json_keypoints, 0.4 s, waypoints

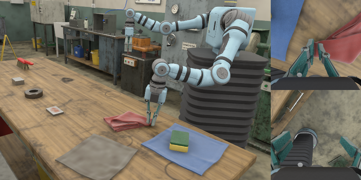R 553 -212 208, 0 0 -100, 0 -100 0, 120. L 406 427 32, 8 -1 -100, 98 -18 8, 11. Camera 462 1321 484, 2 -94 -34, -100 -4 5
{"right": {"points": [552.8, -211.9, 327.9, 552.7, -141.9, 207.9, 552.7, -281.9, 207.9]}, "left": {"points": [396.3, 428.6, 152.1, 421.3, 424.5, 33.7, 390.9, 429.9, 31.2]}}

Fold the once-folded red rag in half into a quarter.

{"right": {"points": [552.8, -211.7, 327.9, 552.7, -141.8, 207.9, 552.6, -281.8, 208.0]}, "left": {"points": [381.1, 431.3, 151.7, 421.4, 424.6, 34.7, 360.0, 435.3, 29.6]}}
